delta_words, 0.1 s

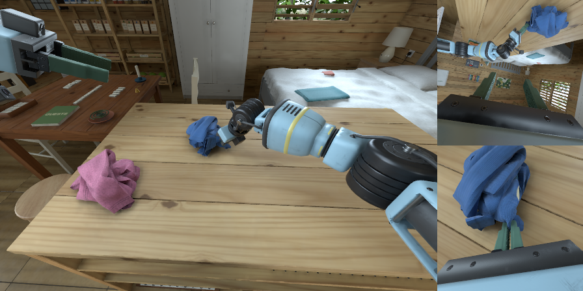R 25 427 493, -29 86 42, 82 0 57, 5. L -219 100 327, 84 43 34, -38 0 92, 60. Base. Head 3 42. Camera 1292, 0 67 74, 100 0 0

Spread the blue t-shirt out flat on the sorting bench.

R left 1 up 39 away 3 tipaway 1 ccw 3 tipleft 1 open 1 L right 0 tipaway 0 B500500500 E500501
